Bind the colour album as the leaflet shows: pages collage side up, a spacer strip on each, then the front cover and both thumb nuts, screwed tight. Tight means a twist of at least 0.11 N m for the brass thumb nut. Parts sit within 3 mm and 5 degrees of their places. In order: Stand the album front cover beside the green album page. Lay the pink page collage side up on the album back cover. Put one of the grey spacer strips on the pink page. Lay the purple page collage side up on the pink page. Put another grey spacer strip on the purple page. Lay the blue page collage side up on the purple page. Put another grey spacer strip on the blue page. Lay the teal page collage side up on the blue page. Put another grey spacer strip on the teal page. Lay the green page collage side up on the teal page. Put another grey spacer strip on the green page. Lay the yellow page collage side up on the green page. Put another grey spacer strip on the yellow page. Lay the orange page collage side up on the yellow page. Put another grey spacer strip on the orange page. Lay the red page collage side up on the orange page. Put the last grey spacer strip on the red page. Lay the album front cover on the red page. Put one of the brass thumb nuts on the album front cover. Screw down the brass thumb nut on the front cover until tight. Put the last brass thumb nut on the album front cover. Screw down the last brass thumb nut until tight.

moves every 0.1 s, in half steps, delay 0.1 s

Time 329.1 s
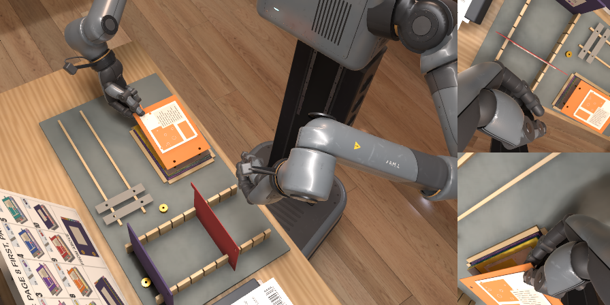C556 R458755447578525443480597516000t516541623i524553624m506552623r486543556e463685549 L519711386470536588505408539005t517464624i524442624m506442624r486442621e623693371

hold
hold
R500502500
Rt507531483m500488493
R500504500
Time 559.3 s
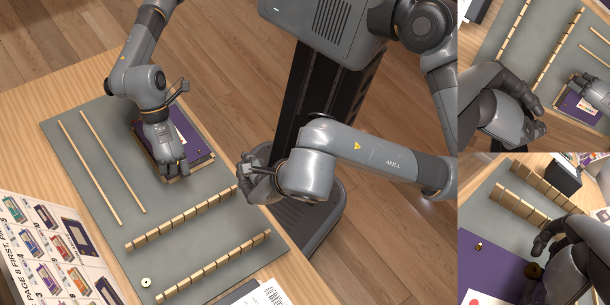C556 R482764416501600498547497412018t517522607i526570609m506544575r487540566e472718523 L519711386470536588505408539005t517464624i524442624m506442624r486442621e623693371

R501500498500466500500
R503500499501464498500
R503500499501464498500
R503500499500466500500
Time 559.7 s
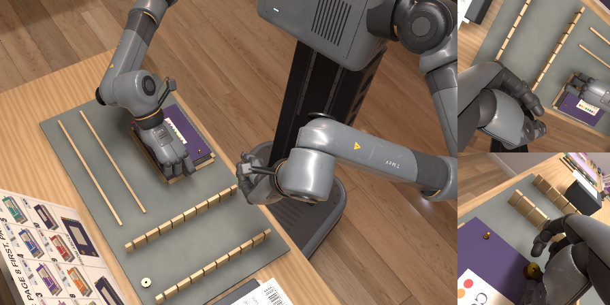C556 R482764416502600498569497428018t517522607i526570609m506544575r487540566e468716517 L519711386470536588505408539005t517464624i524442624m506442624r486442621e623693371

R503498499500466500500
R502498501500466500500
R502500501500466500500
R504500500500466500500
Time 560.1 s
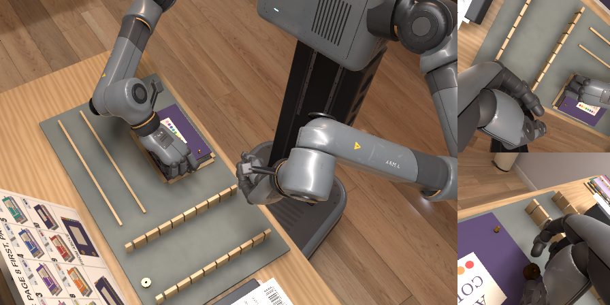C556 R482764416502600498585497448018t517522607i526570609m506544575r487540566e465715511 L519711386470536588505408539005t517464624i524442624m506442624r486442621e623693371

R503500499500466500500
R502500501500466500500
R502500501500466500500
R502500501502464501500
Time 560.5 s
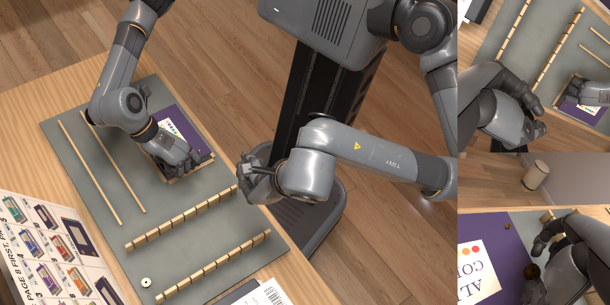C556 R483764416503600499596497471018t517522607i526570609m506544575r487540566e463714505 L519711386470536588505408539005t517464624i524442624m506442624r486442621e623693371

R500498500502464501500
R501498498501466498500
R503500499501466498500
R502500501500466500500
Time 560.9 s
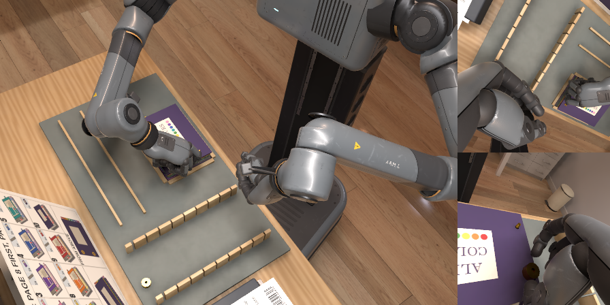C556 R483764416503600500600497498018t517522607i526570609m506544575r487540566e461712497 L519711386470536588505408539005t517464624i524442624m506442624r486442621e623693371

R501500503499466502500
R501500503500466500500
R502498501502464501500
R500498500502464501500
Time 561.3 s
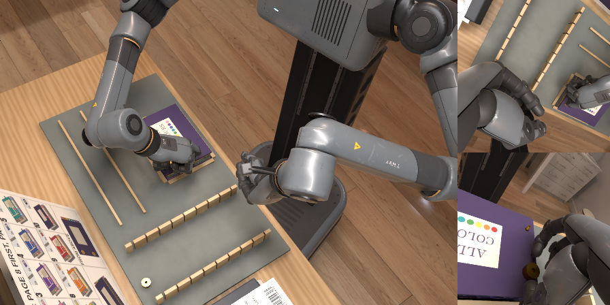C556 R483764417503600500598497520018t517522607i526570609m506544575r487540566e461710492 L519711386470536588505408539005t517464624i524442624m506442624r486442621e623693371

R500500500500466500500
R502500501500466500500
R501500503500466500500
R501500503500464500500e492478473
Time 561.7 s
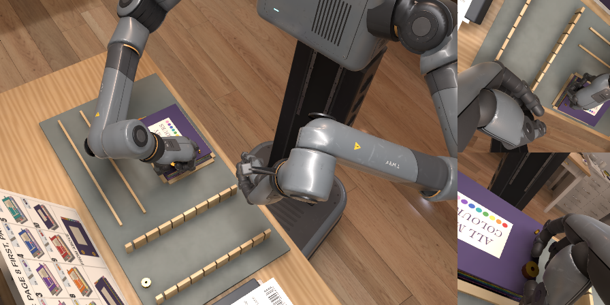C556 R483764417503600501587497548018t517522607i526570609m506544575r487540566e460707484 L519711386470536588505408539005t517464624i524442624m506442624r486442621e623693371

R501500503500464500500e487470470
R500498500500466500500e487468470
R500500500502466501500e489470471
R499500502500466500500e491470472
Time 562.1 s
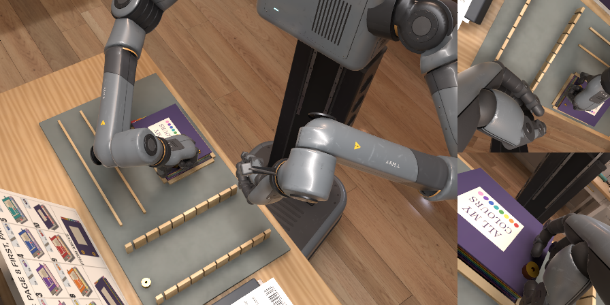C556 R483764417502600502572497570018t517522607i526570609m506544575r487540566e457700478 L519711386470536588505408539005t517464624i524442624m506442624r486442621e623693371

R499500502500466500500e492470473
R499498502500466500500e492470473
R502500501500466500500e495470472
R502500501500466500500e497468473
